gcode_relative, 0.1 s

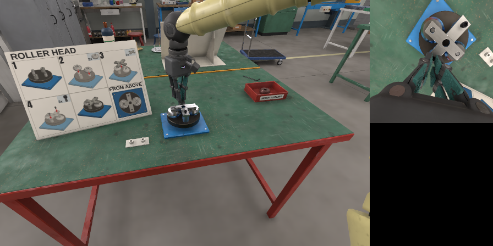R 718 -73 923, 0 1 -100, -45 89 1, 8. Camera 135 -13 1264, 76 -11 -64, -14 -99 0

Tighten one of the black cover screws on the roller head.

G91 G1 X0.3 Y-3.0 Z0.0 A0.0 B0.1 C-12.3 S0.0
